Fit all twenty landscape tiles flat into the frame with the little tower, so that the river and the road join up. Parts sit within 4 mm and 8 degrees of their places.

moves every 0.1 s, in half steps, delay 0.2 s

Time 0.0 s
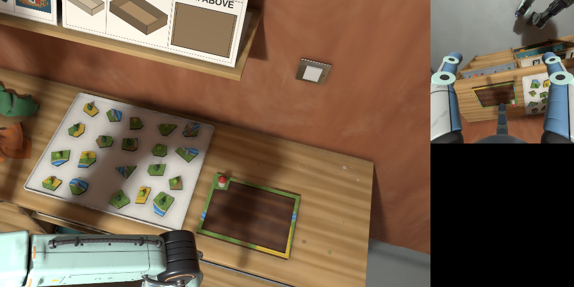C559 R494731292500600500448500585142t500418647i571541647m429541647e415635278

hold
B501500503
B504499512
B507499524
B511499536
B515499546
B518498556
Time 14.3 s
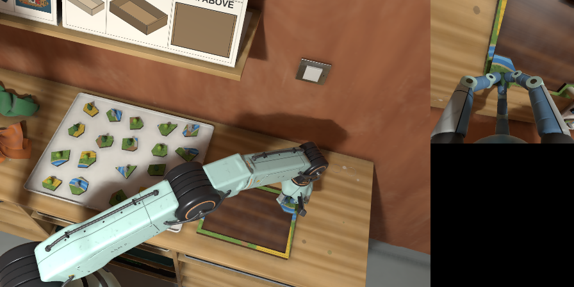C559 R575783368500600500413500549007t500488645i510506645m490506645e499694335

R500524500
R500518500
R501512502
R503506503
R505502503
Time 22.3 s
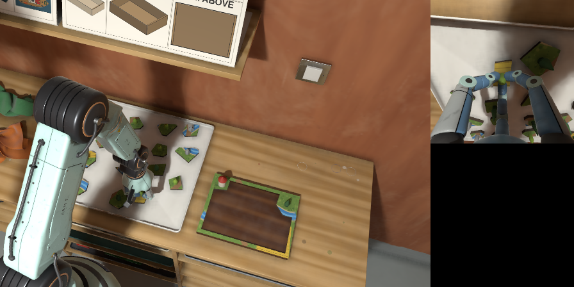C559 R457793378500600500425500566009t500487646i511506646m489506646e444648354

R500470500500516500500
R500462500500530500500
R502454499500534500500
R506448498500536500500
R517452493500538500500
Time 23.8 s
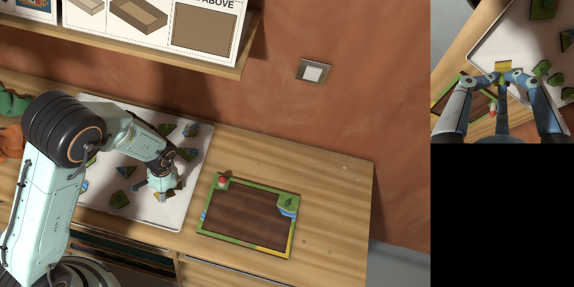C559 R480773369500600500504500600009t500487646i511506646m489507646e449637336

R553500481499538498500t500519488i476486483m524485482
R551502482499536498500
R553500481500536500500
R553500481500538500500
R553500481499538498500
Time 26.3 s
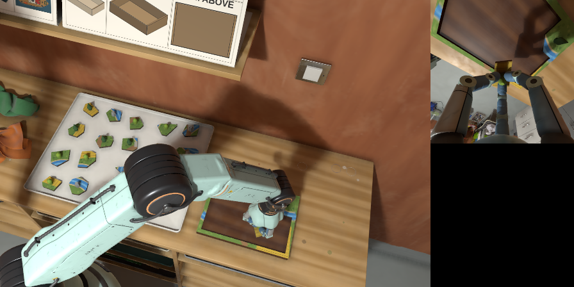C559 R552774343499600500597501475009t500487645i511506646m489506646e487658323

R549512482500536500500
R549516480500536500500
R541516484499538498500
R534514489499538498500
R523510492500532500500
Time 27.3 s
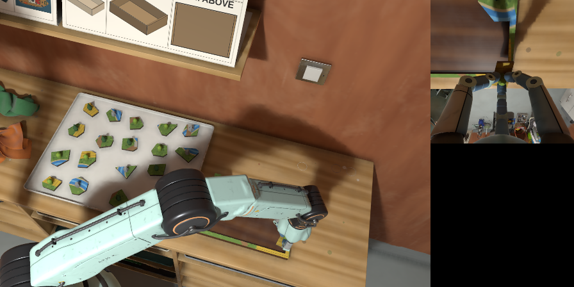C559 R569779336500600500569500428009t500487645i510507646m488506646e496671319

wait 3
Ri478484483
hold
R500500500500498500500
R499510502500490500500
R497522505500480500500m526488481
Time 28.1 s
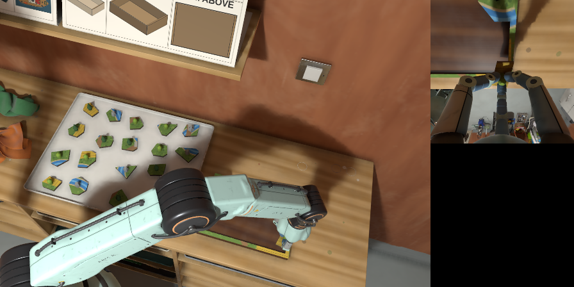C559 R569779337500600500569500428009t500487645i510507646m488506646e496671319

R497532505500478500500
R497538505500480500500
R499534504500488500500
R500528500
R500522500
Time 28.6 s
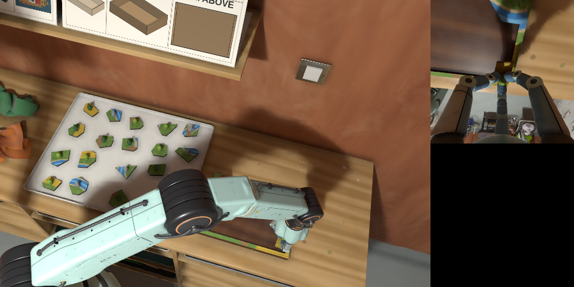C559 R568786338500600500580500440009t500487645i510507646m489506646e498676321

R499518498
R501512498
R503506495
R503502495
R503500495
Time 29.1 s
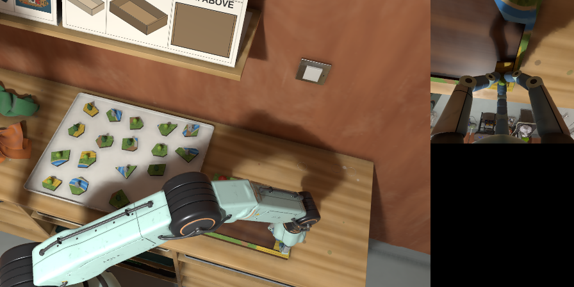C559 R568791337500600500581500441009t500487645i510507646m489506646e499678321

R501502498
R502506499
hold
Ri478484483m527489482
hold
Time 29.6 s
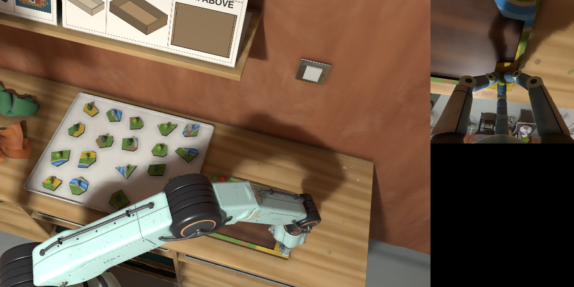C559 R568792337500600500580500441009t500487645i510506646m489506646e500679321

hold
hold
R500500500
hold
hold
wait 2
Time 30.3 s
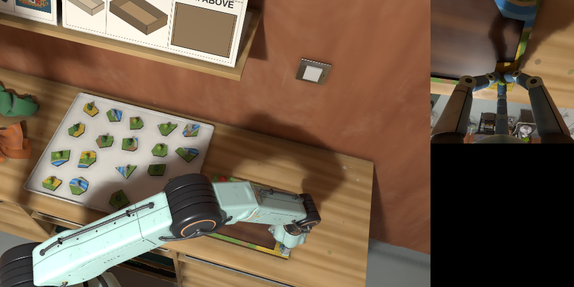C559 R568791337500600500580500441009t500487645i511506646m489506646e500678321

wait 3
Rt500514492i483487488m521491487
Rt500505498i494495497m508497497
Rt500499500i501500500m499500500
Rt500497500i503502500m498502500
Rt500496499i504502499m496503499
Rt500492500i508504500m493505500
hold
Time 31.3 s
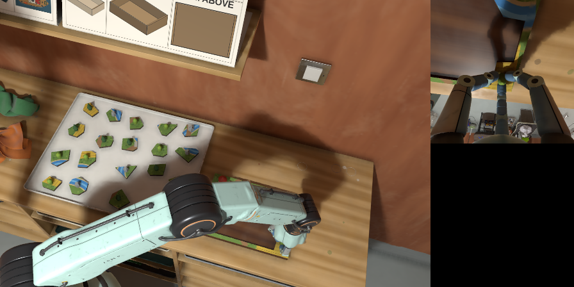C559 R568792337500600500580500441016t500484645i513508646m486507646e500678321

Rt500496501
R500498500i502501501
R500484500
R499466498
R496444501
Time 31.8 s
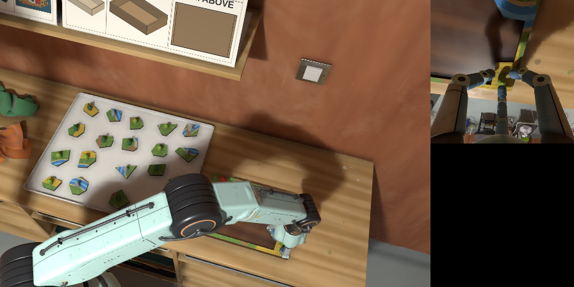C559 R568790337500600500580500441030t500477646i520512647m480511647e499678320

R485432506500502500500
R452436521500504500500
R417450537500504500500
R391470549501504502500
R381490551499506502500
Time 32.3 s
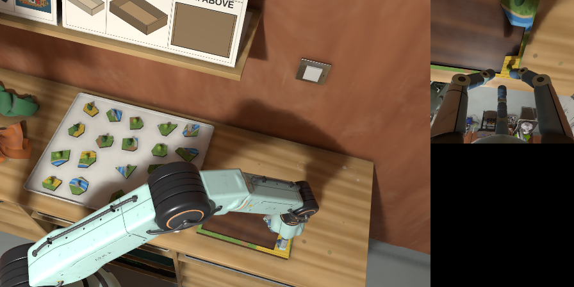C559 R559775341501600500579500439030t500477646i520512647m480511647e490662322

R379500552
R380500554501504502500
R380500554501504502500
R380500554501504502500
R378500554501504502500
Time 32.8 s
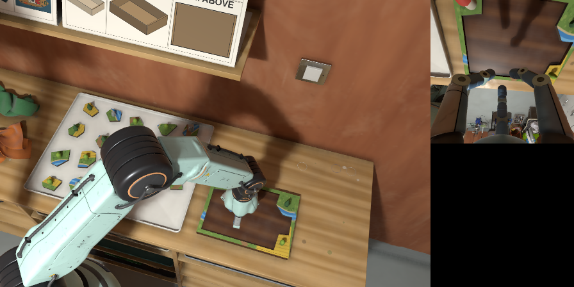C559 R526774356501600500577500436030t500477646i520512647m480511647e473648330

R379498552501504502500
R379500552501504502500
R378500554501504502500
R380500554501504502500
R380500554501504502500
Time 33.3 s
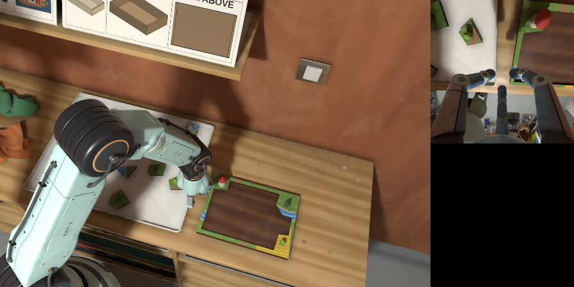C559 R493774371501600500574500433030t500477646i520512647m480511647e455640337

R380500554501504502500
R378498554501504502500
R380498554501504502500
R380500554501504502500
R380500556501504502500
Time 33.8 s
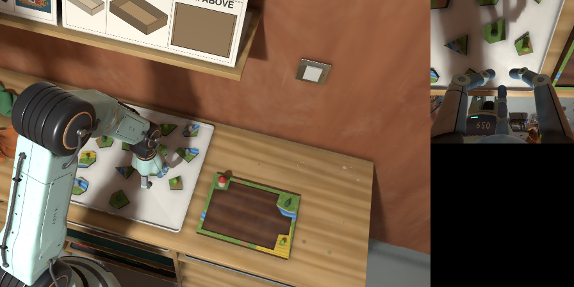C559 R460773386501600500572499430030t500477646i520512647m480511647e439638343

R379500556501504502500
R380500554501504502500
R382502553501504502500
R388508552501504502500
R401518546501504502500
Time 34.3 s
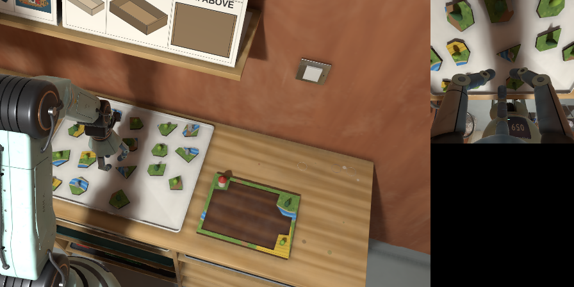C559 R428773400501600500569499428030t500477646i520512647m480511647e423640351

R421528538501504502500
R440534529501504502500
R458530520501504502500
R473520514501504502500
R487510506
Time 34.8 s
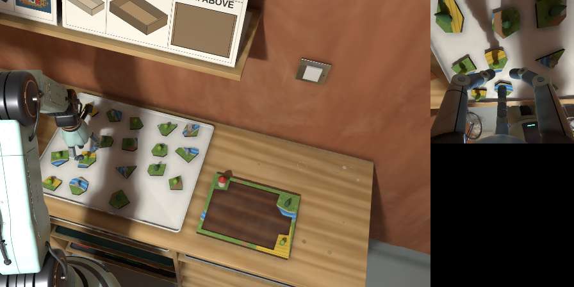C559 R408780410501600499566499425030t500477646i520512647m480511647e413647359

hold
hold
hold
hold
hold
hold
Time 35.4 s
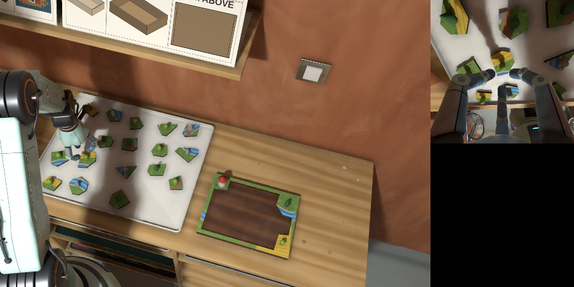C559 R406781410500600500565500424030t500477646i520512647m480511647e412648360

R503516503
R504534505502500499500
R504544505
R502544501
R500536500
R500526500
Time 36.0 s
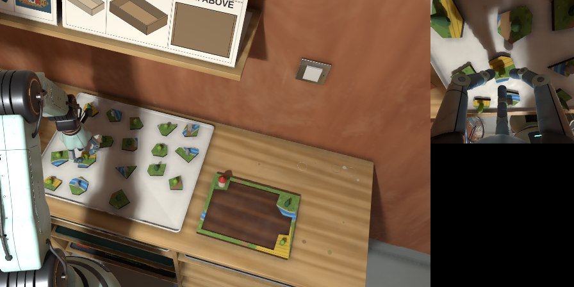C559 R407790411500600500565500424030t500477646i520512647m480511647e412654365

R500514500
hold
hold
hold
hold
Rt500504500i495497500m504498500
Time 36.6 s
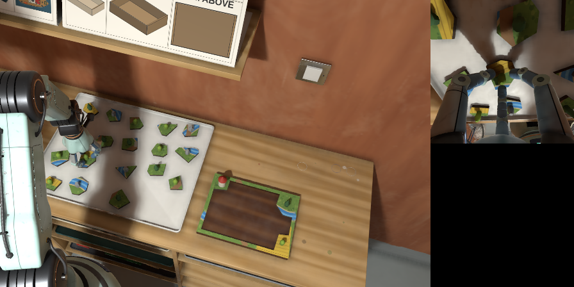C559 R407793411500600501565500424030t500477646i520512647m480511647e411656367

hold
Rt500504500i495497499m504498500
Rt500504500i495497499m504498500
Rt500504500i495497500m504498500
Rt500504500m504498500
Rt500504500i496498500m505497500
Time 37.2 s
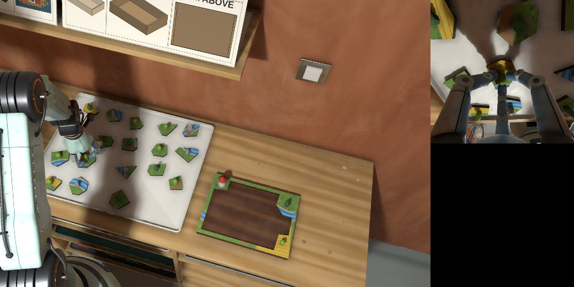C559 R407793411500600501565500424016t500484646i513507646m485508647e411656367

Rt500500501i499500500
Rt500504498i494496497m506497497
Rt500512494i484491490m515491490
Rt500518489i476487483m522487484
hold
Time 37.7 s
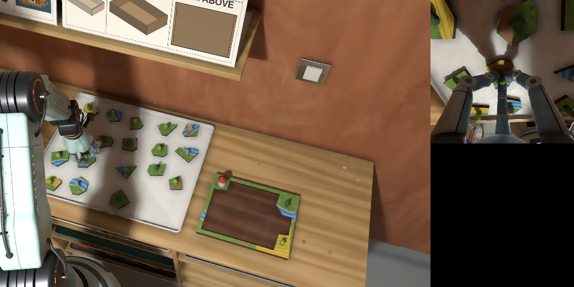C559 R407793411500600500565500424010t500486646i511506647m489507647e411656367

Rt500517490
R500492500500492500500t500517490i477487483m522487484
R500478500500478500500i477486483
R499460498500468500500t500518490i476486483
R499444498500462500500i476486482m523487483
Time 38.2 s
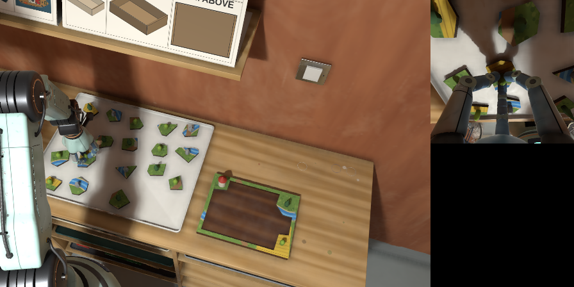C559 R407791411500600501571500429009t500487646i510506646m489506646e412655366

R513436496500462500500t500519489m524486482
R534432489498464501500i475485481
R555444481498464501500
R574468475500462500500
R584488473500462500500
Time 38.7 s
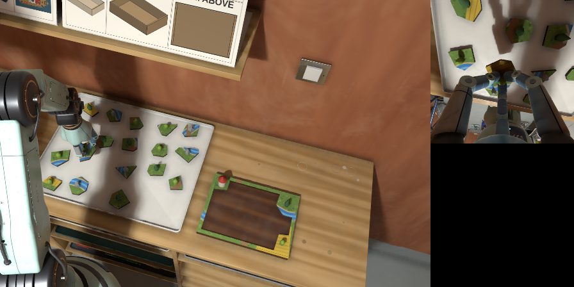C559 R414775408500600500591500458009t500487646i510506646m489506646e416644355

R587496470498462501500
R587500470498464499500
R585500470499464498500
R587500470500462500500
R585500470500462500500
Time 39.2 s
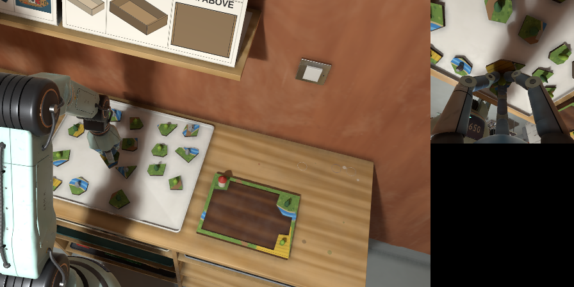C559 R437774400499600500600501492009t500487646i510506646m489506646e428640350

R585500470499462498500
R587500470499462498500
R585500470499464498500
R585502470500464500500
R585502470500462500500
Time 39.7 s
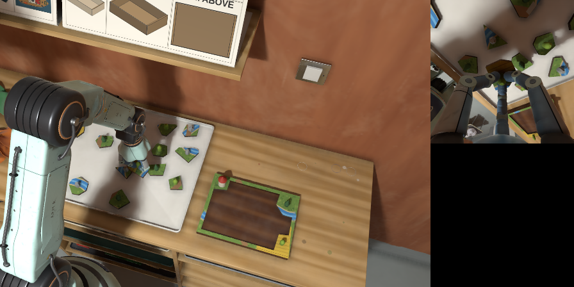C559 R460773392499600500596501527009t500487646i510506646m489506646e439640346

R585500470499462498500
R585498470499462498500
R585500470499462498500
R585500470499464498500
R587500470500462500500
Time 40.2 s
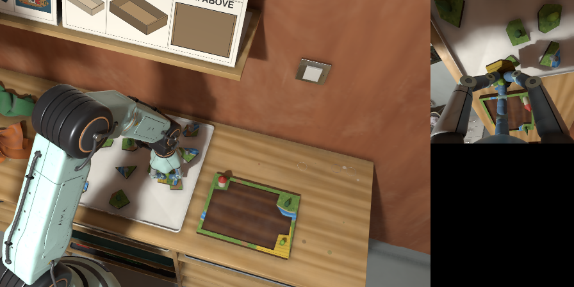C559 R484773383499600500581501559009t500487646i510506646m489506646e451642343

R585500470500462500500
R587502470501462498500
R585500470501464498500
R587500470499464498500
R587500470499462498500
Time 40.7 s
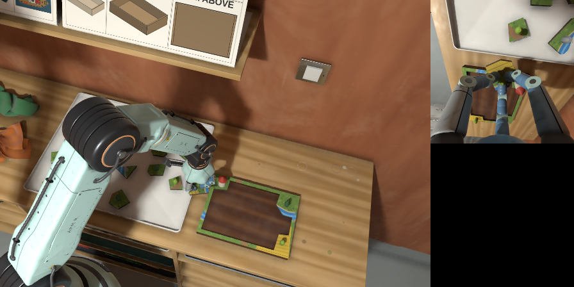C559 R507774375499600501555500583009t500487646i510506646m489506646e463646339

R585500470499462498500
R585500470499464498500
R587502470500462500500
R587502470500462500500
R585500470499464498500
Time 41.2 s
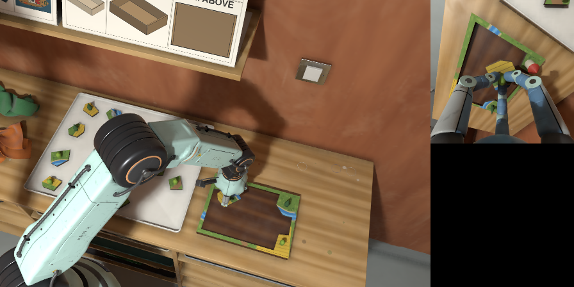C559 R531774366499600500522500597009t500487646i510506646m489506646e475653334

R585500470499464498500
R587500470499462498500
R587504470501462498500
R585508470501464498500
R577514472500464500500
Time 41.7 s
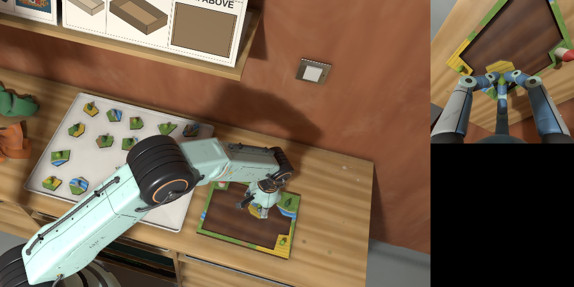C559 R554774358499600500487500599009t500487646i510506646m489506646e487664330

R563520479500462500500
R546520485501464498500
R532514489501470498500
R519508493499480498500
R508504498499490498500
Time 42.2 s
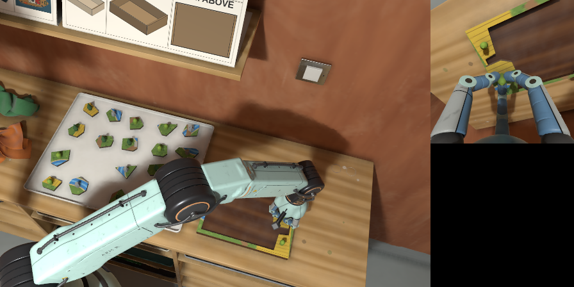C559 R570778352499600500456499590009t500487646i511505646m489506646e497677327

hold
hold
hold
hold
hold
hold
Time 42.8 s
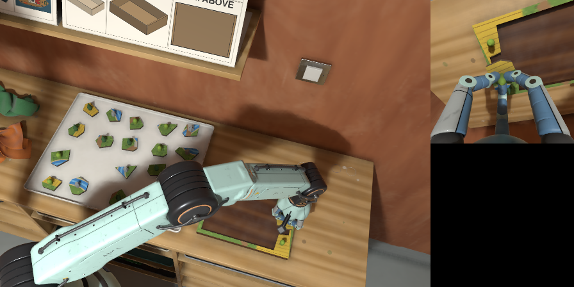C559 R571779352500600500452500588009t500487646i511505646m489506646e497677327

R498512501
R496524499
R494534502
R496536501
R498534501
R500526500
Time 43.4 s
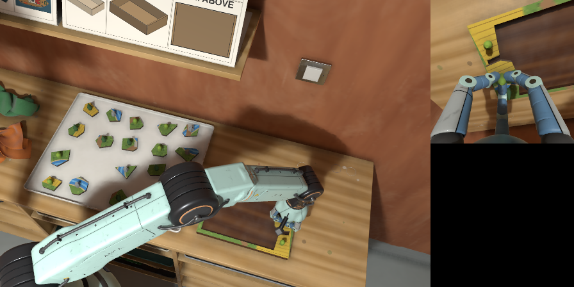C559 R570785352500600500452500588009t500487646i511505646m489506646e498680328

R500518500
R500512500
R500510500
R500508500
R502504499
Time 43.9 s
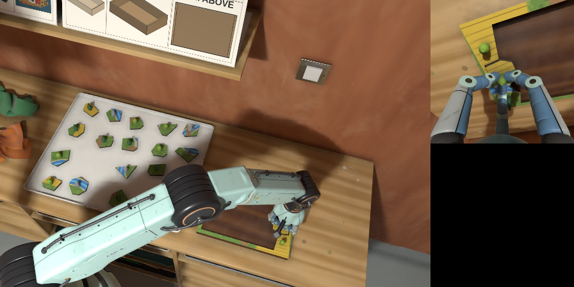C559 R570790352500600500452500588009t500487646i511505646m489506646e499683328

R504502501500502500500
R506502498
R506502498
R504502499
R500506500
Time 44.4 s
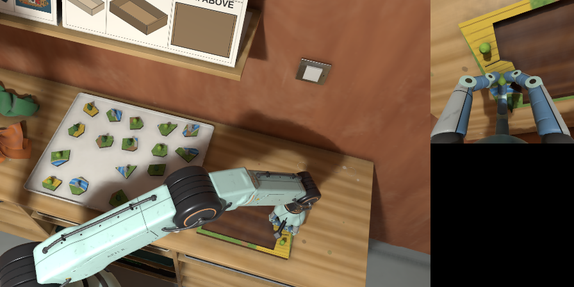C559 R571791352500600500453500588009t500487645i511506646m489506646e500685328

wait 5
Rt500510495i487492492m513492492
Rt500499500i499500500m501500500
Rt500498500i502501500m498501500
Rt500496500i503502500m497502500
Rt500492500i508505500m493504500
Rt500492500i509505500m492505500
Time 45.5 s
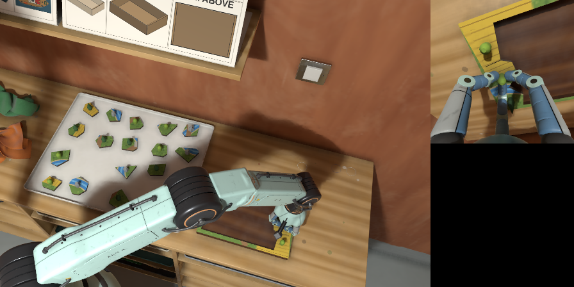C559 R571792352500600500453500588014t500484646i513507646m487508646e500685328

Rt500495500i506504500m495503500
hold
R500490500t500500501
R500474500
R498454501500504500500
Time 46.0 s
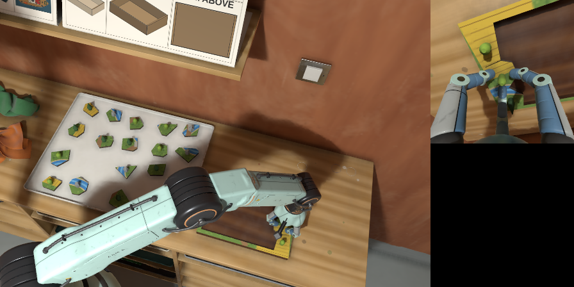C559 R571791352500600500453500588030t500477646i520512646m480512646e500685328

R495434504500510500500
R474432518500514500500
R442442539501516502500
R414460557499516502500
R398480567498516501500
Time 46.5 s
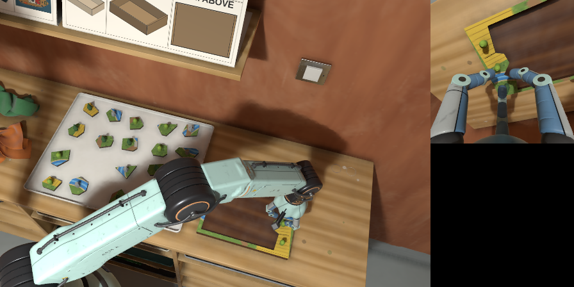C559 R565776356500600501461500592030t500477647i521512646m480512646e493672329

R391496571500516500500
R390500569501516502500
R390500569501518502500
R392500569501518502500
R391498571501516502500
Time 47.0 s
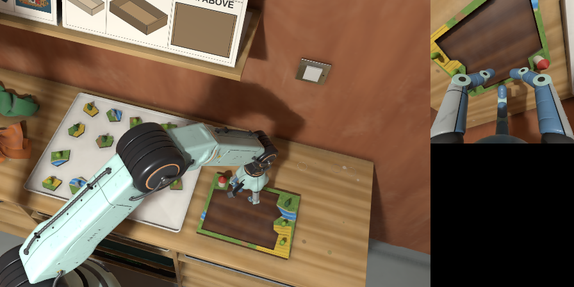C559 R536774375501600500476500597030t500477647i521512646m480512646e477658339

R391498571499516502500
R392500569501516502500
R390500569500516500500
R389500570500516500500
R391500571501516502500
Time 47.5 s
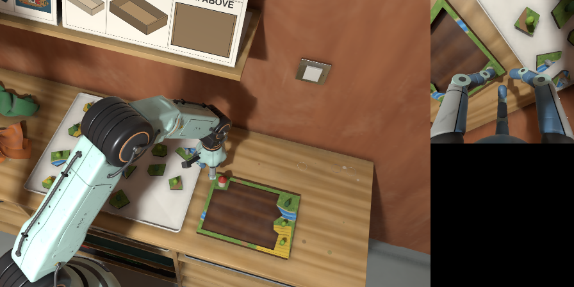C559 R506773395501600500492500600030t500477647i521512646m480512646e462652348

R391500571501518502500
R391500571501518502500
R390500569501516502500
R392500569501516502500
R391500571501516502500
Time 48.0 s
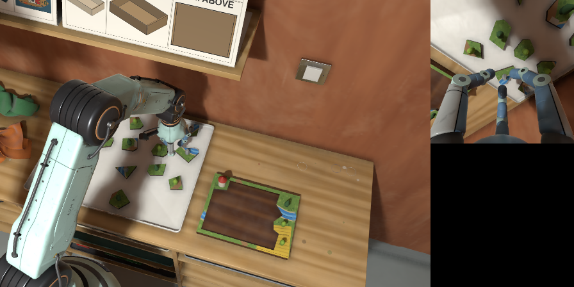C559 R477773414500600500508500600030t500477647i521512646m480512646e447652358

R391500571502516501500
R392500569502516499500
R389500572500516500500
R390500569501516502500
R392500569501516502500
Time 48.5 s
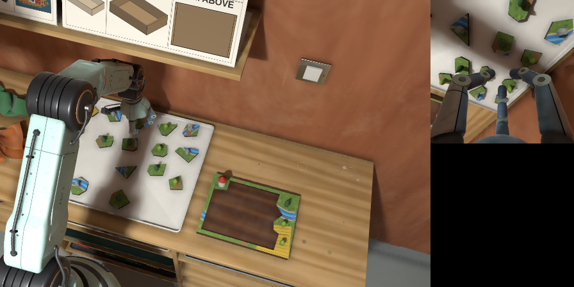C559 R447773434501600499523500597030t500477647i521512646m480512646e432658367

R394500568501516502500
R392500569502516501500
R396504568502516499500
R403512562500518500500
R417522554501518502500
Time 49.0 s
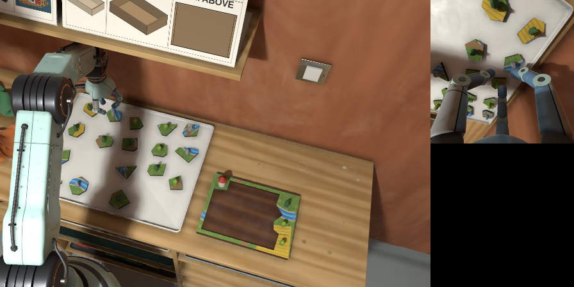C559 R418773453500600500538500592030t500477647i521512646m480512646e417670377

R435528543502516501500
R452530530502514501500
R470524519502514501500
R484514511500510500500
R493504506
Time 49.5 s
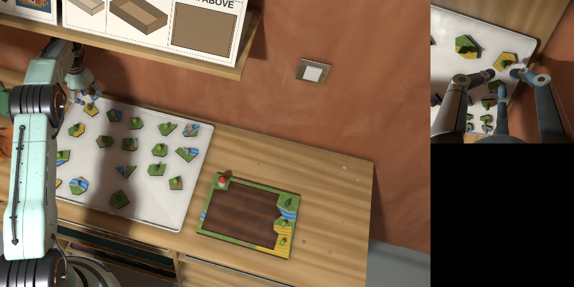C559 R402780464500600500552500585030t500477647i521512646m480512646e409687383

hold
hold
hold
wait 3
R504516499
R508534498
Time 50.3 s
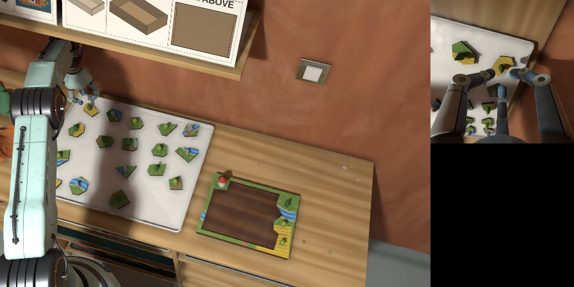C559 R401781464500600500553500585030t500477647i521512646m480512646e408689383

R506544498
R502544499
R500536500
R500526500502500499500
R500512500
